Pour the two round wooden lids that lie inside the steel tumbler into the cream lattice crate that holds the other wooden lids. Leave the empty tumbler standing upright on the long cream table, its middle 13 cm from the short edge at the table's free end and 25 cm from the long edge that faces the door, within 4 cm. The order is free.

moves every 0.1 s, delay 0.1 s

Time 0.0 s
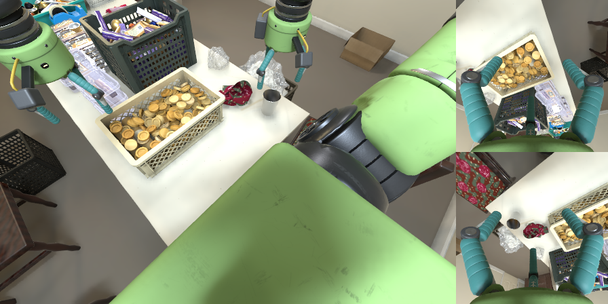C561 R531584351500600500429501430102e583503312 L426576319500600500429500430102e408531253

hold
R502504503501498499500
R505509508503494496500
R508517514505489493500
R511523519508485491500
R513526521509483490500
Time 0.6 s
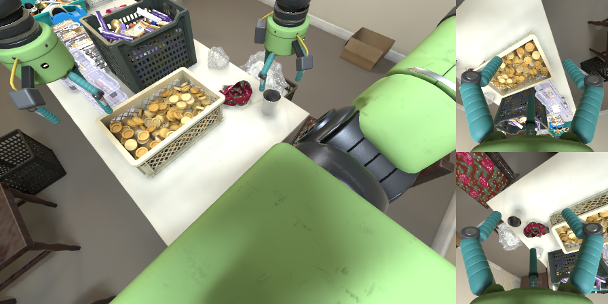C561 R534589355507600506437509423102e582504315 L426576319500600500429500430102e408531253

R514527522509481489500
R513526521509481489500
R512526520510481489500
R511525519510481489500
R511524518510481489500
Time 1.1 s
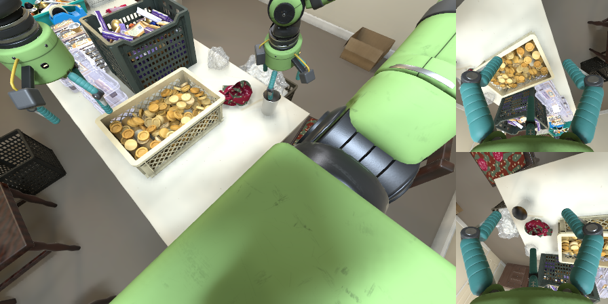C561 R539600364518596521461526412102e579506320 L426576319500600500429500430102e408531253

R511523518510481489500
R511522517510482489500
R510521517510482489500
R509520517509482489500
R509520517509481489500
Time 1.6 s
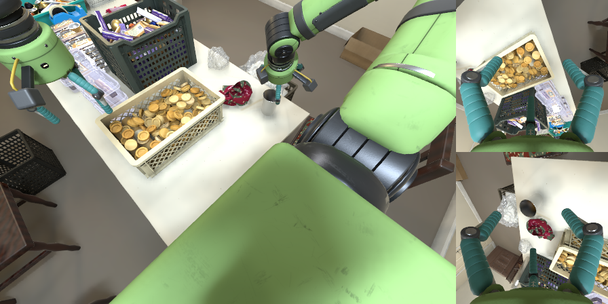C561 R544610372525587542495544411102e575511327 L426576319500600500429500430102e408531253

R508520516510481489500
R507519515510481489500
R506519514510481489500e498521513
R505517514510481489500
R505517513510481489500
